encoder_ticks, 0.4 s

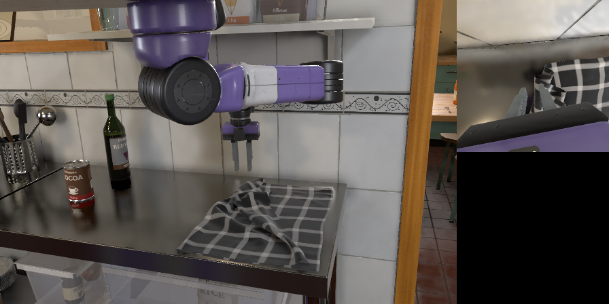R joints -5 85 -97 98 -98 83 -129, 647 414 959, 3 2 -100, 80 -60 1, 29. Torso joints 479. Camera 56 -740 1416, 41 86 -30, 90 -44 -5
1988,3015,946,3167,934,2995,584,29,479

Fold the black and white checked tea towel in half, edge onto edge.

1988,2969,927,3124,907,2985,677,29,479
